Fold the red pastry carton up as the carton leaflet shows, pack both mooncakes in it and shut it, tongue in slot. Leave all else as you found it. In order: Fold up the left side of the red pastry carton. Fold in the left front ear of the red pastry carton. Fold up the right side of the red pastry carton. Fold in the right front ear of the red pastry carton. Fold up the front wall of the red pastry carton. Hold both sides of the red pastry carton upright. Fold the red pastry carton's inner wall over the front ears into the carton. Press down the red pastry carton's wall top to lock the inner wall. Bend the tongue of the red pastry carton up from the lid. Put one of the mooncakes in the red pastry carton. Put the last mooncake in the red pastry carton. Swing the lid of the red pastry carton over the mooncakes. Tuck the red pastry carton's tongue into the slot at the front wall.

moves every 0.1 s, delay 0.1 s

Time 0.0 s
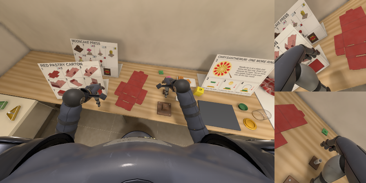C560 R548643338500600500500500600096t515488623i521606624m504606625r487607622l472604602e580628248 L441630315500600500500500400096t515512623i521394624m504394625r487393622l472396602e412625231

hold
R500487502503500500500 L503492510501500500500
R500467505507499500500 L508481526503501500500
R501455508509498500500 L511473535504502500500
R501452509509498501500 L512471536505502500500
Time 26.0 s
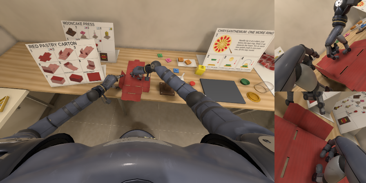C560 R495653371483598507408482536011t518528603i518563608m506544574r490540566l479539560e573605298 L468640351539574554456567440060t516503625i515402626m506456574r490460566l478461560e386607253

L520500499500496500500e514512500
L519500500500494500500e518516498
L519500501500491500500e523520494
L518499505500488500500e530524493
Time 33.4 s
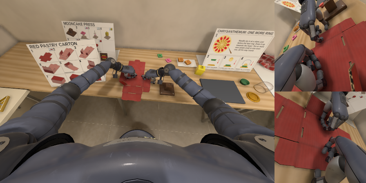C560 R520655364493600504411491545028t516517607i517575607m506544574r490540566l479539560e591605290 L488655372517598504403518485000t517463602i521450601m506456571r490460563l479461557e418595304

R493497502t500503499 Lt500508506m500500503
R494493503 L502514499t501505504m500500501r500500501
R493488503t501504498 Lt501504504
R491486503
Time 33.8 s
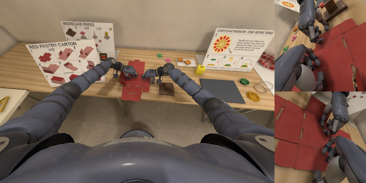C560 R519653364493600504411492545029t515516608i517575607m506544574r490540566l479539560e591605290 L489654372517598504403518485007t517469605i518437608m506457574r490460566l478461559e418595304

R490486503t502505497
R488487504t502506497 Lt502503504
R487488504
R489492503t502506497
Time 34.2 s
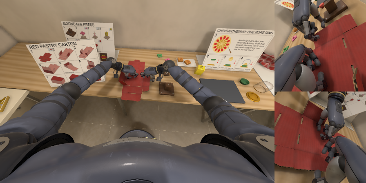C560 R517647364493600504411492545028t516516607i517575607m506544574r490540566l479539560e591603293 L489654373518598504403518485008t517469605i518437608m506456574r490460566l478461559e418595304

Rt502506497 Lt502503505
hold
R495504502
Rt501502499
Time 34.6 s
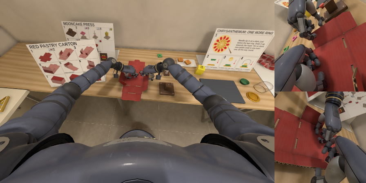C560 R516644365493600504411492545024t518521605i517575607m506544574r490540566l479539560e591603293 L489654373518598504403518485007t517469606i518437608m506456574r490460566l478461559e418595304

hold
Rt500501500
R499506502500500502500t500500501 L499514498
R509506501502500505500t500499501 L498512499
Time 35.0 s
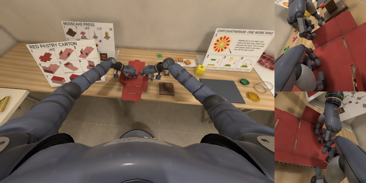C560 R516644365492600504411491544023t518521605i517575607m506544574r490540566l479539560e591603293 L489654373518598504403518485007t517469606i518437608m506456574r490460566l478461559e418595304

R517512500503501506500t499499500 L497510499t502504505
R517521500502505504500t499499500 Lt502505505
R510525500501508502500t499498501 Lt501507505
R500519502500507500500 Lt501507504
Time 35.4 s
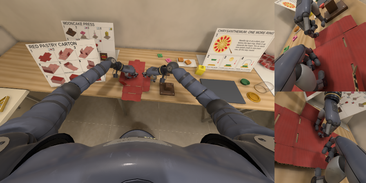C560 R522651364486599507414484548025t517520606i517575607m506544574r490540566l479539560e595606285 L488654372518598504403519485005t518467607i518437608m506456574r490460566l478461559e418595303

R493509503500506500500 Lt501508504
R490502504502506503500
R491497503504506506500 Lt501509504
R493490503507507509500 Lt500509504
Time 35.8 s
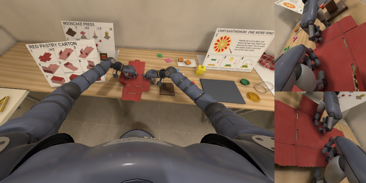C560 R519654364484598511419480556026t517518607i517575607m506544574r490540566l479539560e593609283 L489654372519598504403519485005t518467607i518437608m506456574r490460566l478461559e418595303

R494485503507509510500
R492483503506512509500
R489483504504515507500
R486485504501516506500 Lt500508503
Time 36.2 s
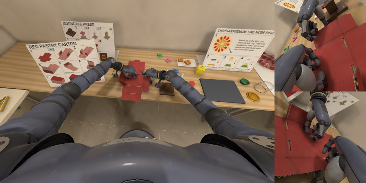C560 R516648366474594522430466563026t516518607i517575607m506544574r490540566l479539560e593612278 L489654372518598504403519485007t518469607i518437608m506456574r490460566l478461559e418595303

R484487505500516506500t500501499
R482491506499516506500 Lt500507502
R481494506499517506500 Lt500506501
R482498505499517506500
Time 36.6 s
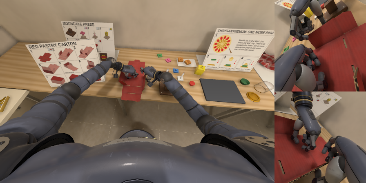C560 R510642368471591529450460577027t515518607i517575607m506544574r490540566l479539560e583620273 L489654372518598504403519485008t517470606i518437608m506456574r490460566l478461559e418595303

R483502505498516507500t502501499e461516486 Lt501505501
R485506504498516507500e466512488 Lt501505500
R487507504498514506500t503501500e474508491 Lt501504500
R492505502500508503500e487503495 Lt501504500
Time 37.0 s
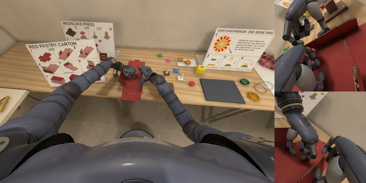C560 R503642369469589534477458588025t516519606i517575607m506544574r490540566l479539560e565627266 L489654372518598503403518485008t517470605i518437608m506456574r490460566l478461559e418595304

R500501499502503500500e505500498 Lt501505501
R513497494505499497500e522498494 Lt501506501
R522495488508497494500t501499500e529499486
R527499482509497494500t500499501e531500476 Lt501507502
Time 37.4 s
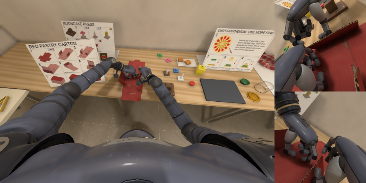C560 R506641368471587540479453586025t518520606i517575607m506544574r490540566l479539560e573627263 L489654372518598503403518485008t517470603i518437608m506456574r490460566l478461559e418595304

R526505477509497494500e529499470
R523510475509496494500t499499501 Lt501507502
R518508474508496495500t499499500
R514498475508497498500
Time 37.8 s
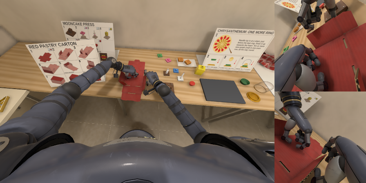C560 R517643358476583551470444578026t517519607i517575607m506544574r490540566l479539560e584626249 L489654372518598503403518485010t517471603i518437608m506456574r490460566l478461559e418595304

R510492480507498500500
R505495491
R500499499
hold
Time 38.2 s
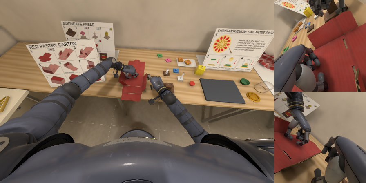C560 R521641351475579557468438572026t517518607i517575607m506544574r490540566l479539560e587625242 L489654372518598503403518486010t517472603i518437608m506456574r490460566l478461559e418595304

hold
hold
hold
R499502502
hold
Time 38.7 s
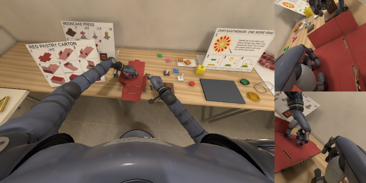C560 R521641351475579556468439572026t517518607i517575607m506544574r490540566l479539560e587625242 L489654372518598503403518485010t517472603i518437608m506456574r490460566l478461559e418595304

R499501502
hold
R499501501500500500500
hold
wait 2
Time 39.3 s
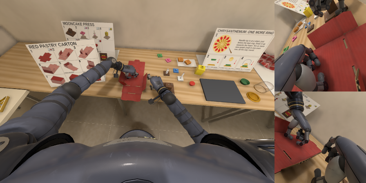C560 R521641351475579556469438572026t517518607i517575607m506544574r490540566l479539560e587625242 L489654372518598503403518486010t518472603i518437608m506456574r490460566l478461559e418595304

hold
hold
Lt502506502
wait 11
Re508497505
Re517492511
Re521489515 Lt502506502
Re521488517
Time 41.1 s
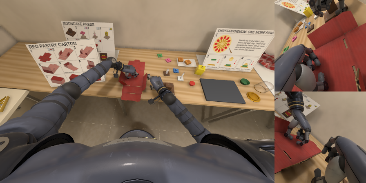C560 R521641351475579557469438572026t517518607i517575607m506544574r490540566l479539560e593623246 L489654372518598503403518486010t518472603i518437608m506456574r490460566l478461559e418595304

Re521487517 Lt502506502
Re520485518
Re519484520
Re519483521
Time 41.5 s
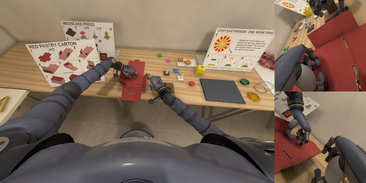C560 R521641351475579557469438572026t517518607i517575607m506544574r490540566l479539560e601616254 L489654372518598503403518486010t518472603i518437608m506456574r490460566l478461559e418595304

Re517482522
Re516481522
Re514480523 Lt503506502
Rt499497501i499504501e512481522
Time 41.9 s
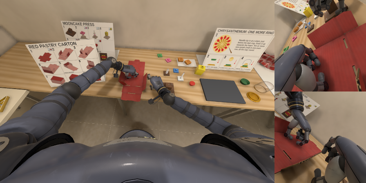C560 R521641351475579557469438572026t517518607i517575607m506544574r490540566l479539560e606611261 L489653372518598503403518486010t518472603i518437608m506456574r490460566l478461559e418595304

R494500496502500501500t498491509i498512513e504492509
R487500489505500502500t499486516i499520518e495507495
R481501488504500502500t499481515i500518514
R479501491503500501500t502486509
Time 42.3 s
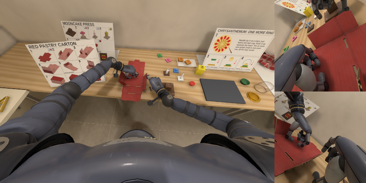C560 R518641349474576559470435570041t515510616i514589621m506544574r490540566l479539560e608607265 L489654372518598503403518486010t518472604i518437608m506456574r490460566l478461559e418595304

R480501496t500492503
R481501500500502500500t500497500
R481500503500503500500 Lt502506502
R480499504500504500500
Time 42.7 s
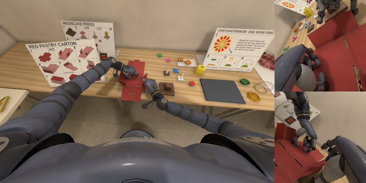C560 R509640346474574562472433569061t515496625i515598626m506544574r490540566l479539560e600614265 L489653372518598503403518486011t519472604i518437608m506456574r490460566l478461559e418595304

R481499505500507500500
R482499506500510500500e471514505
R484499511500513500500e466514506 Lt501505501
R486499516500515500500t502502501e461514507
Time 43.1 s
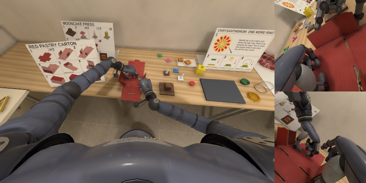C560 R502640348480574564478433571062t514494624i515598626m506544574r490540566l479539560e591619266 L489653372518598503403518486011t518473604i518437608m506456574r490460566l478461559e418595304

R490498520500516500500e462512507
R494497521500515500500t502503501e466508508
R499497522500513500500
R503498522500512500500t502503501
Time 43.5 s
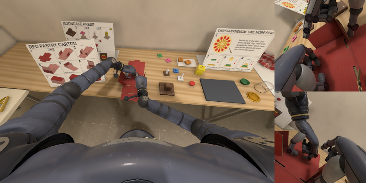C560 R499639355495574567495433574063t514493624i515598626m506544574r490540566l479539560e576624270 L489654372518598503403518486011t518473603i518437608m506456574r490460566l478461559e418595304

R507499520500511500500e485498513
R509499517500510500500t501503501e491497513
R511500513500509500500t501503500e493498507
R510501509500508500500t500503500
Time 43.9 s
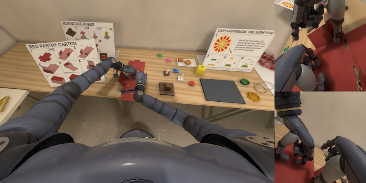C560 R502638363506574567507433574061t516495625i515598626m506544574r490540566l479539560e569623274 L489653372518598503403518485011t518473603i518437608m506456574r490460566l478461559e418595304

R506501505
Rt499501500
Rt498500500
hold
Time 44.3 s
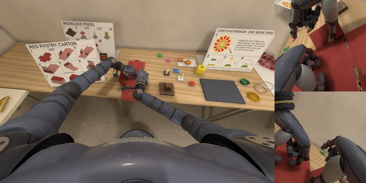C560 R505638366510574566513433573059t517497625i515598626m506544574r490540566l479539560e567623275 L489654372518598503403518485011t518473603i518437608m506456574r490460566l478461559e418595304

hold
Rt497499499
R498501500i500496500
R489498494498497499500t499499500i500489495
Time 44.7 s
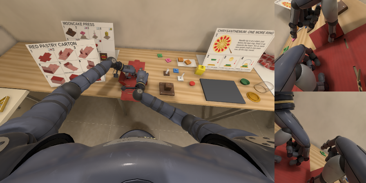C560 R505638366510574566513433573059t516497624i515598626m506544574r490540566l479539560e567623275 L489654372518598503403518485011t518473603i518437608m506456574r490460566l478461559e418595304

R480497484497494500500i500490494
R479500471496493500500t500499500i500489486 Lt501505502
R483505462494493500500i501489486e505506485
R488507457492491500500t500505501i500493497e512505483
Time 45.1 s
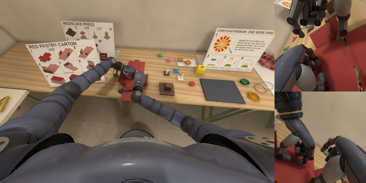C560 R498638356505577563506437577052t515496624i515582615m506544574r490540566l479539560e567625270 L489654372518598503403518485011t518473604i518437608m506456574r490460566l478461559e418595304

R493508455491490500500t501521501i501491502m500500498r500500498l500500498e517504481
R495510455492491500500t500507500i500498497m500500501r500499500l499500500e517503479
R495513456493492500500t500505495i500501494m500500501r500500501l500500501e515503479
R495517457493493500500t500503488i500504495r500500501l500500501e513503478
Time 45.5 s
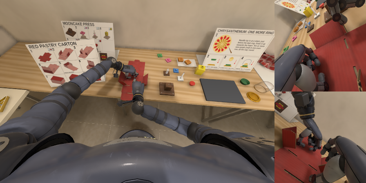C560 R495640338498583555497445583035t516509626i516573613m506544573r490540565l479539559e572626264 L489654372518598503403518485011t518473604i518437608m506456574r490460566l478461559e418595304

R496518460494494500500t500510482i500501498e511502479
R497516468496495499500t500510486
R497512478497496499500t500510500i501490497m500500498r500500498l501500499
R498506490t500496503i500499500m500500499r500500499l501500500
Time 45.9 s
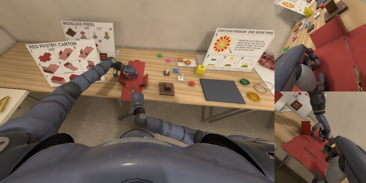C560 R493647320493588548488452587028t516517609i516576607m506544575r490540566l478539560e577627255 L489654372518598503403518485011t518473604i518437608m506456574r490460566l478461559e418595304

R499502498t500502497i500498500
Rt501511491i501494498m500500498r500500498l500500498
Rt500499496i500502501m500500501r500500501l500500501
Rt500498499i499503501l500500501
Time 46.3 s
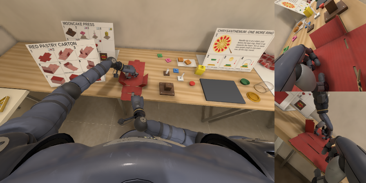C560 R493649317493588547487453587021t516522607i517571606m506544573r490540565l479539559e578627253 L489654372518598503403518485011t518473604i518437608m506456574r490460566l478461559e418595304

Rt500494501i499507502l500500501
hold
hold
hold
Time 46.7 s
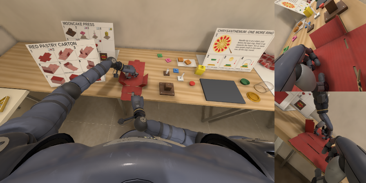C560 R493649317493588547487453587026t516519606i516575608m506544574r490540566l479539560e578627253 L489654372518598503403518485011t518473604i518437608m506456574r490460566l478461559e418595304

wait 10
R499503502
R499511506
R499518511500501500500
R500517512
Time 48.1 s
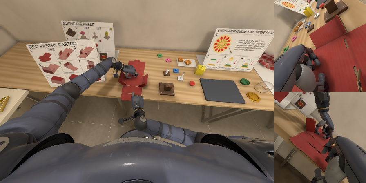C560 R493652319493588547487453587026t516519606i516575608m506544574r490540566l479539560e578627254 L489654372518598503403518485011t518473604i518437608m506456574r490460566l478461559e418595304

R500513512
R501507516
R502501519e501497513
R501491515
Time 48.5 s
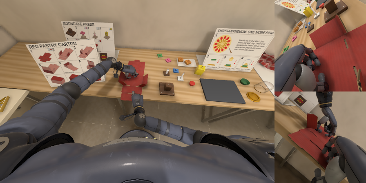C560 R493656326493588547488453587026t516519606i516575608m506544574r490540566l479539560e577627257 L489654372518598503403518485011t518473604i518437608m506456574r490460566l478461559e418595304

R500482508
R500473508499501500500
R501467512499502500500
R502464519499502500500e494497519
